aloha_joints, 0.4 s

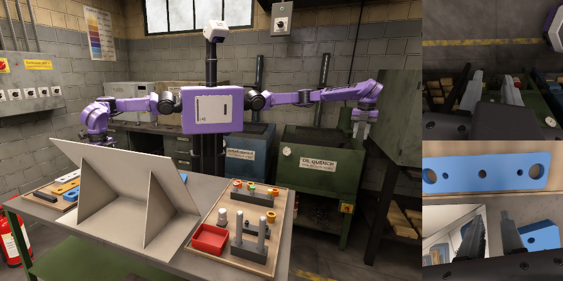R joints 154 91 27 104 54 111 91, 430 -486 87, 0 1 -100, -92 40 0, 26. L joints 166 88 25 77 -46 -127 -11, 415 635 162, 0 0 -100, -69 -72 0, 31. Torso joints 780. Base. Camera 1263 -203 453, -94 16 -30, 16 99 -1
[2.904, 1.540, 0.436, 1.343, -0.801, -2.211, -0.199, 0.33, 2.686, 1.588, 0.479, 1.813, 0.935, 1.945, 1.582, 0.27, 0.780, 0.000, 0.000, 0.000]

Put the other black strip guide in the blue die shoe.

[2.903, 1.538, 0.435, 1.343, -0.801, -2.209, -0.200, 0.33, 2.602, 1.465, 0.449, 1.427, 1.102, 1.805, 1.440, 0.27, 0.780, 0.000, 0.000, 0.000]
